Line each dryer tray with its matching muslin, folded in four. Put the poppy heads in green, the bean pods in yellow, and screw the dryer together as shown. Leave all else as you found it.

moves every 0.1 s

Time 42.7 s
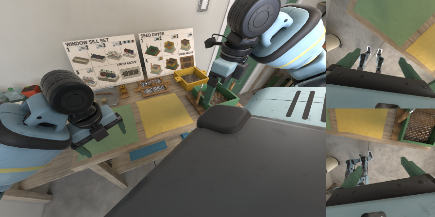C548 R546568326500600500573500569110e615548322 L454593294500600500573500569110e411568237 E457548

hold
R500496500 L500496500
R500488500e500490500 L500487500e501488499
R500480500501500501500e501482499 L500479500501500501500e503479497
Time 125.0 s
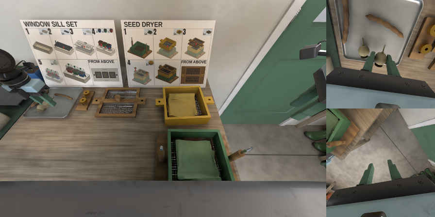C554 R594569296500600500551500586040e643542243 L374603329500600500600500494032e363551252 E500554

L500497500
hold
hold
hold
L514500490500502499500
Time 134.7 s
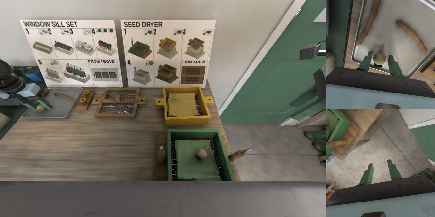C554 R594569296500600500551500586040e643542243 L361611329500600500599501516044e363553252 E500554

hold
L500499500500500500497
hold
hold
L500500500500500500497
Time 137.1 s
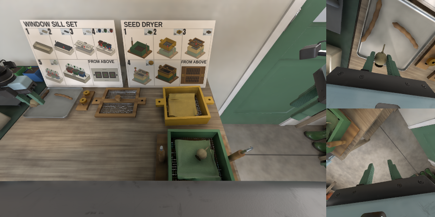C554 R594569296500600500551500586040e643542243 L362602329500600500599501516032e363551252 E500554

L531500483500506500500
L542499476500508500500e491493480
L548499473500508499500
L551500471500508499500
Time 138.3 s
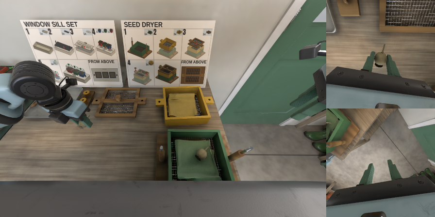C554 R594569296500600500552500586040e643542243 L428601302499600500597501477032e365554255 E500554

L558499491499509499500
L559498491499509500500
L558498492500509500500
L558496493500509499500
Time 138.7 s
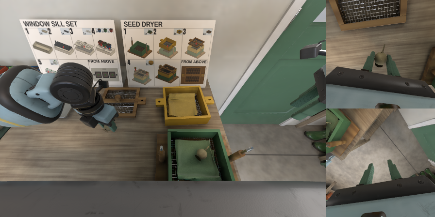C554 R594569296500600500552500586040e643542243 L453600298500600500593500464032e379558273 E500554

L558494494500509499500e544496539
L557492494500509500500e546488537
L557490493500509500500e550486534
L555487492500509499500e550479529
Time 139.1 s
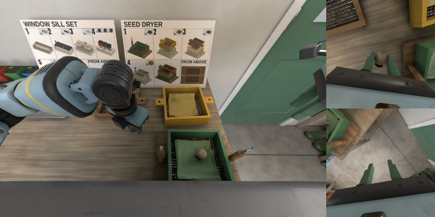C554 R594569296500600500551500586040e643542243 L478597295500600500588500452032e399555289 E500554

L555483492500510499500e552477525
L555481490500510500500
L553483486500510500500e554482515
L550487479500509499500e550478510
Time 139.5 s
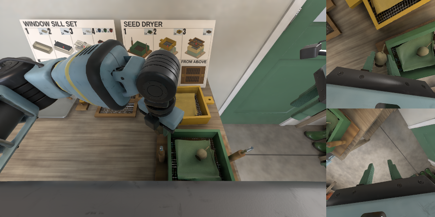C554 R594569296500600500552500586040e643542243 L501589290499600500579501439032e423546298 E500554

L546491473500509499500e550483505
L542500467500509500500e548495502
L537509466500509500500
L526519474500506499500
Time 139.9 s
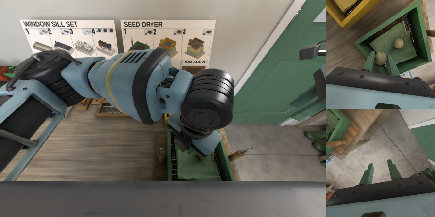C554 R594569296500600500551500586040e643542243 L518590277499600500571501429032e444543300 E500554

L515524486500503499500
L506526493
L502523496
L500516498
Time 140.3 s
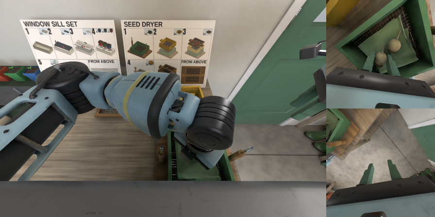C554 R594569296500600500551500586040e643542243 L521601274500600500570500428032e448549299 E500554

L500511500
L500508501
L500507500500500500511
L500504500
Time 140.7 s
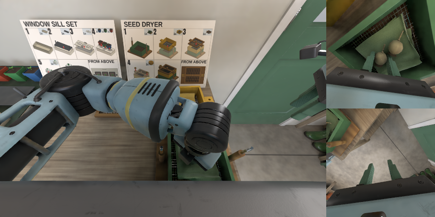C554 R594569296500600500551500586040e643542243 L521604274500600500570500428040e448551299 E500554

hold
L500500500
hold
hold
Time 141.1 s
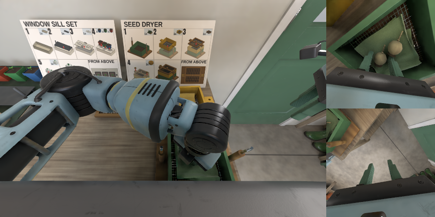C554 R594569296500600500551500586040e643542243 L521604274500600500570500428043e448552299 E500554

L499485500
L498471500500500500497
L494467503
L488472507500501500497
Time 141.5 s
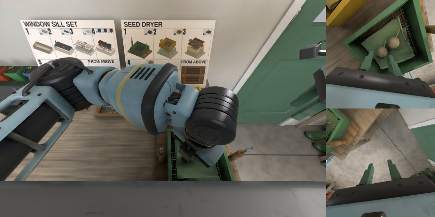C554 R594569296500600500551500586040e643542243 L519593275500600500570500428037e447547299 E500554

L473482515499506499500e467489503
L458493521499510498497
L451498524500511498500
L451499524500511499497
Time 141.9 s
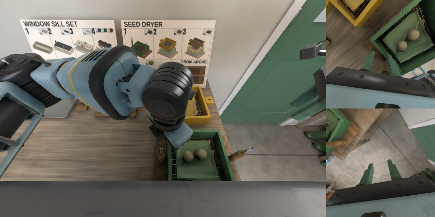C554 R594569296500600500551500586040e643542243 L502590283503600500559498419031e428545299 E500554

L452500524499511499500
L451500525499511499497
L452499525500511498500
L454499525500511498497e452499479
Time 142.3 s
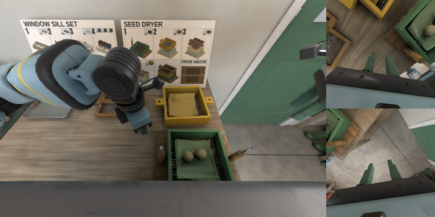C554 R594569296500600500551500586040e643542243 L481589294506600498545496411025e404546293 E500554

L453499525500511499500e456497477
L452498524500510499500
L451498525500510498500
L451500526501511498500
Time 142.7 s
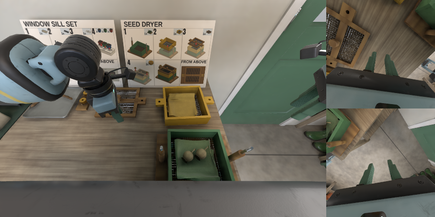C554 R594569296500600500551500586040e643542243 L460589305508600497530495405025e386546282 E500554

L452500525501511499500
L453500525501511499503
L453500525501511498500
L452501525500511498497e483497481
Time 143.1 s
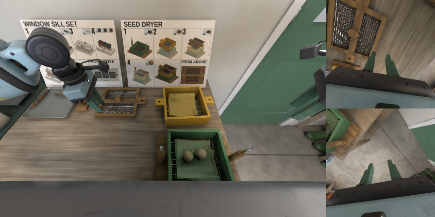C554 R594569296500600500551500586040e643542243 L439589316511599496514495401028e375547271 E500554

L454500524500510498500e487496484
L455499524501510498500e489497486
L453499524502511499500
L451500524501511499500
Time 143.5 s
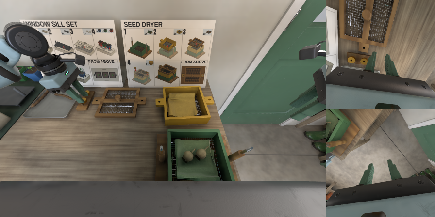C554 R594569296500600500551500586040e643542243 L419589326513599495498496400025e370546265 E500554

L451498525501511498500
L452499526501511498503
L453499526502510498500
L453500525502510498497
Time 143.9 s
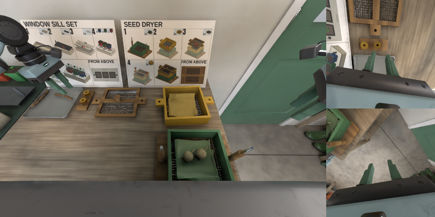C554 R594569296500600500552500586040e643542243 L397588337516599494482497402027e370546266 E500554

L452500526502511498500e510494513
L456502525502511499500
L464511520501509499500
L474522513501506500500
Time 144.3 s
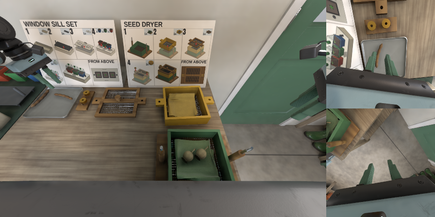C554 R594569296500600500552500586040e643542243 L380591346519598493468500405025e376544273 E500554

L485527507501503500500
L494525503501501500503
L499515501500500501500
hold
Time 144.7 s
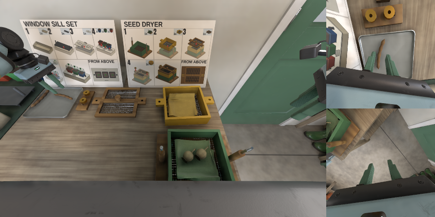C554 R594569296500600500551500586040e643542243 L377600347518598493467500406028e378548275 E500554

L501500501500500500497
hold
hold
hold
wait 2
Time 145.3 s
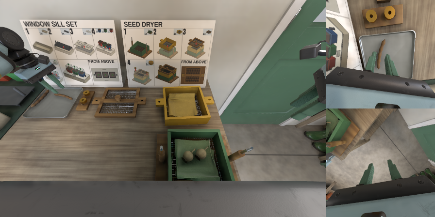C554 R594569296500600500551500586040e643542243 L377600348518598494467500406025e378548275 E500554

L498509500500499501503
L496517501500498501500
L496520501500499500497
L498517501
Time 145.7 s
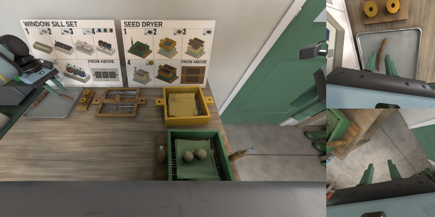C554 R594569296500600500551500586040e643542243 L376606348518598494468500405025e379550275 E500554

L500516500
L500513500
L500508500
hold
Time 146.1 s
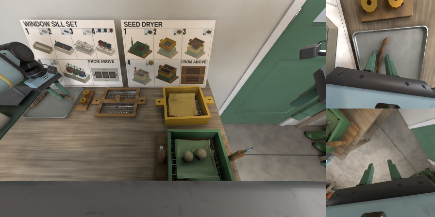C554 R594569296500600500551500586040e643542243 L376611348518598494468500405025e380553275 E500554

L501500501500500500503
L500500500500500500497
L500500500
L500500500500500500497
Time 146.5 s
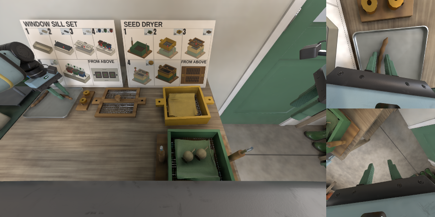C554 R594569296500600500551500586040e643542243 L376611348518598494468500405019e380553276 E500554

hold
L500499500500500500497
hold
L500500500500500500497
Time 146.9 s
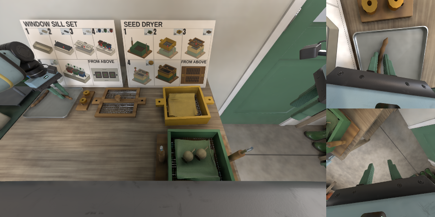C554 R594569296500600500551500586040e643542243 L376611348518598494468500405013e380553276 E500554

hold
L500500500500500500497
hold
L500498500
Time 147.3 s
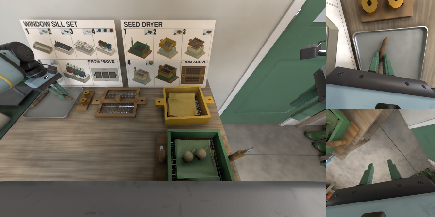C554 R594569296500600500551500586040e643542243 L376611348518598494468500405012e380553276 E500554

L500486500
L500474500
L499471500e497484498
L499477500
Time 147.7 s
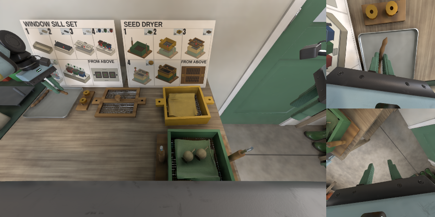C554 R594569296500600500551500586040e643542243 L376601348518598494468500405012e379548275 E500554

L499487500
L500496500
hold
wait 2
L517492498
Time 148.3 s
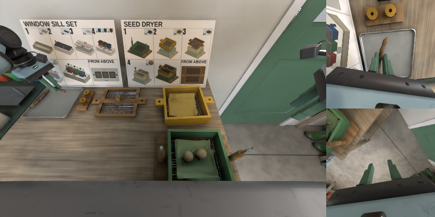C554 R594569296500600500551500586040e643542243 L376598348518598494468500405012e379547275 E500554

L536484496
L547482496500498500500
L550487497500497500500
L553493497500497500500
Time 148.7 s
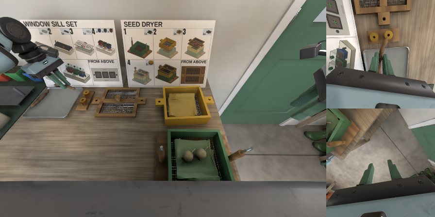C554 R594569296500600500551500586040e643542243 L394592347518598494470500404012e376546273 E500554

L555497497500496499500e505500506
L555499497500496499500e507500507
L555499496500496500500e510501510
L555499495500496500500e512502511
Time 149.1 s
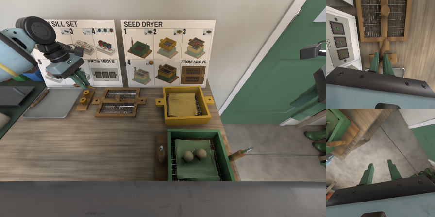C554 R594569296500600500551500586040e643542243 L418591345518598496476500403012e380547276 E500554

L553498495500496499500e514501513
L553498495500496499500
L554498495500496500500
L555498495500496500500
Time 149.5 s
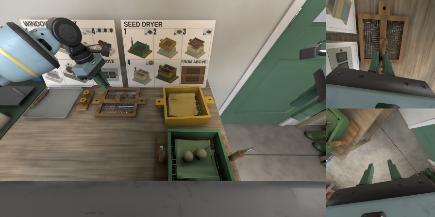C554 R594569296500600500551500586040e643542243 L441590343518598497482500402012e387547282 E500554

L553500495500496500500
L553500495500496499500e526499517
L552499496500496499500
L553498496500496500500
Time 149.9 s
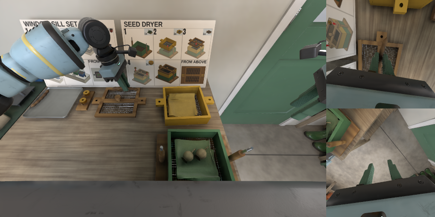C554 R594569296500600500551500586040e643542243 L464590341519598498488500401012e398548290 E500554

L553499496500496500500
L554499496500496500500
L553500495500496500500e538497513
L554500496500496499500e541495512
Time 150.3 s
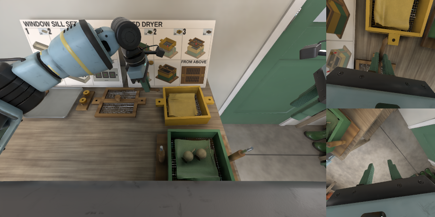C554 R594569296500600500552500586040e643542243 L487590339518598499494500400012e414548296 E500554

L555499497500495499500
L555499496500495500500
L554500494500496500500
L551505495501496499500
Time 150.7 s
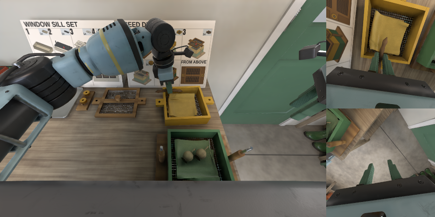C554 R594569296500600500551500586040e643542243 L511590337519598500501499400012e434547300 E500554

L545512497501496499500
L532521498e531506499
L518527499500499500500
L508528500
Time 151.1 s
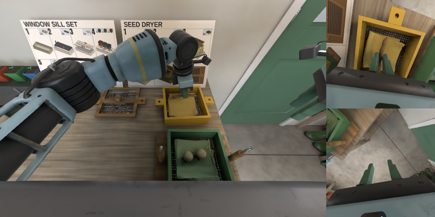C554 R594569296500600500551500586040e643542243 L525598336519598501505500400012e447549299 E500554

L503525500
L500518501
L500512500
L500508500
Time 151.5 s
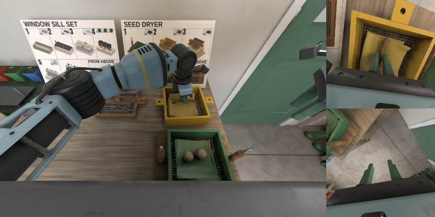C554 R594569296500600500551500586040e643542243 L526606336519598501505500400012e448554298 E500554

L500507499500500500511
L500505499
hold
hold
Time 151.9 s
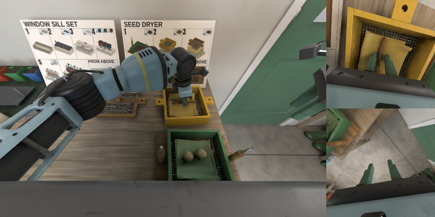C554 R594569296500600500551500586040e643542243 L526608336519598501505500400023e448555298 E500554

hold
hold
L499486501
L498471502
L499463501
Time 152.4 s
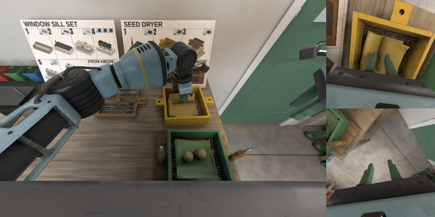C554 R594569296500600500551500586040e643542243 L526602336519598501505500400023e448552298 E500554

L497464499500499500504e497478503
L480472500500495501500
L460483502500491501500
L450492503499489501497
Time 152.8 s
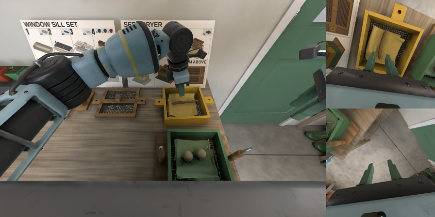C554 R594569296500600500551500586040e643542243 L517591337518598503512500401027e439546300 E500554

L448496503499488501500
L449500503499488501500e454499495
L449502503499488501500
L449500503499488501500
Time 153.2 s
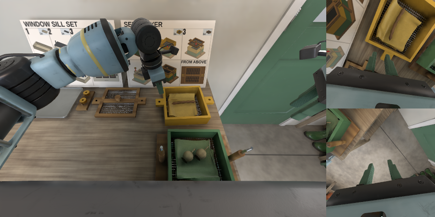C554 R594569296500600500551500586040e643542243 L495590338516599505530500405024e419546298 E500554

L449499503499488501500
L448499503499488501500
L447499504499488501500
L447499504500488501500e464498483
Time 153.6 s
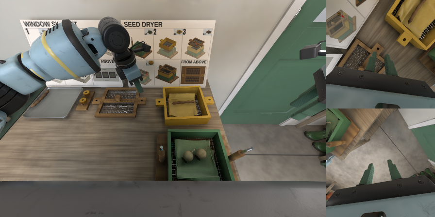C554 R594569296500600500551500586040e643542243 L472589339514599507547499412024e402547292 E500554

L446500502500488501500e464496481
L447500502500488501500e467497480
L446499503500487501500e469498479
L447500504500488501500e472498479
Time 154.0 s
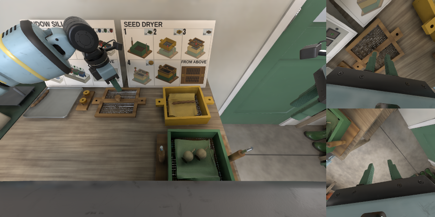C554 R594569296500600500551500586040e643542243 L449589340512599510563500422024e387546283 E500554

L447501505500488500500
L448501505500488500500
L447501504500488500500
L448500504500488501500
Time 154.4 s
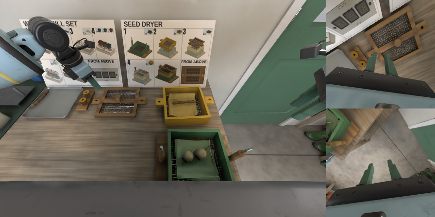C554 R594569296500600500552500586040e643542243 L426589342510599512576500434024e377546273 E500554

L447499505500488501500
L447499504501488500500e485496482
L447499504501487500500e486495482
L448498503501487500500e489496486
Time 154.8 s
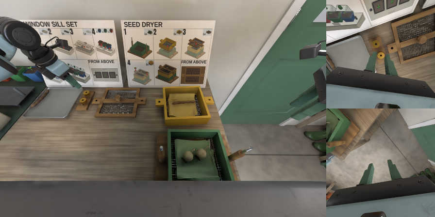C554 R594569296500600500551500586040e643542243 L403589344507599514586501450024e370545266 E500554

L447498503500488500500e491498487
L446497503501488500500e492497488
L446499503501488500500
L448500504501488500500
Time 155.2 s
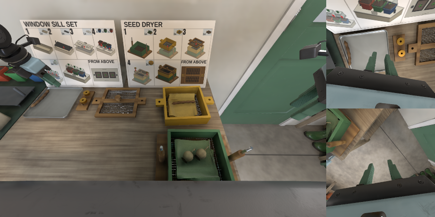C554 R594569296500600500551500586040e643542243 L380588345505599516594500466024e367544261 E500554

L450500504501488500500
L449500504502487500500
L450504503502488500500
L459513501501490500500
